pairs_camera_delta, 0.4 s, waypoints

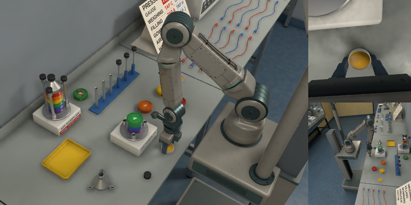R 60 191 1558, -8 70 71, 51 -58 63, 54. Base. Camera 1249, 8 -70 -71

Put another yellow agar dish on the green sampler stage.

position x=-1 y=-10 z=-7 rotation rx=-0.1 ry=+0.3 rz=+0.4 grip=-8 | base forward=+0 left=+0 turn_left=+0.1
